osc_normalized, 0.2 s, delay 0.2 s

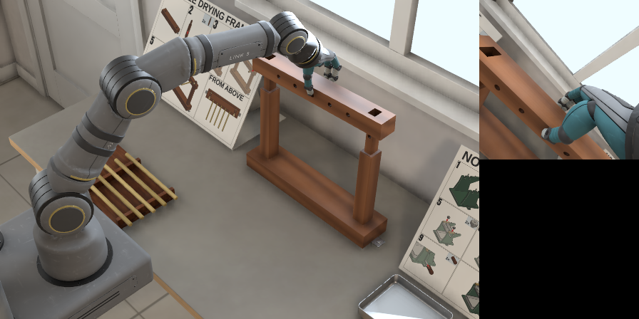R 629 -114 328, 6 -1 -100, 100 1 6, 38, tips 14 12 105, 17 63 105, 4 63 105. Base. Camera -356 -970 1280, 49 56 -67, 74 -67 -2

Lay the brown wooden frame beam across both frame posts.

[0.002, -0.004, 0.001, 0.037, -0.005, 0.014, 0.42, 0.000, 0.000, 0.000, 0.000, 0.000, 0.000, 0.000, 0.000, 0.000, 0.000, 0.000, 0.000]
